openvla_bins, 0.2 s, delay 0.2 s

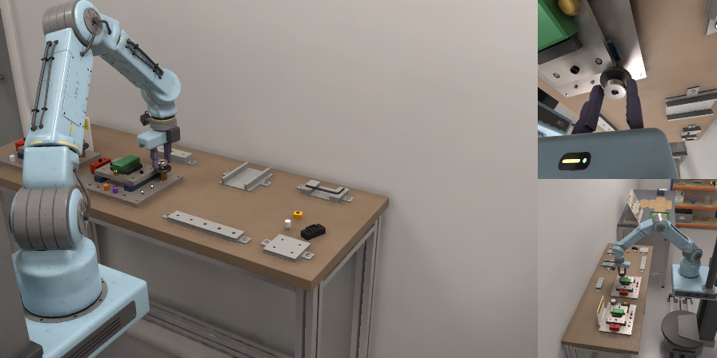R -270 -54 1666, 0 90 44, 60 -35 72, 34. Base. Camera 743, 0 -90 -43

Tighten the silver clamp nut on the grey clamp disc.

122 128 128 128 55 93 121 128 128 128
